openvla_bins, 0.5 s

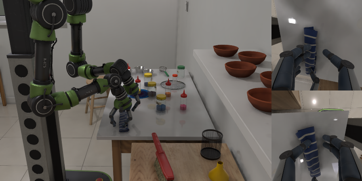R -85 170 1459, -18 92 36, -98 -16 -8, 31, tips 0 -24 146, 12 23 147, -12 23 147. L -39 97 1558, -10 93 36, 100 9 5, 31, tips 0 25 146, 12 -23 147, -12 -24 147. Base. Camera 728, -1 -93 -37

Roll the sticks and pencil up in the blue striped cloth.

128 127 131 128 128 128 63 128 128 128 128 128 128 128 128 128 128 128 128 128 128 128 63 128 128 128 128 128 128 128 128 128 128 128 128
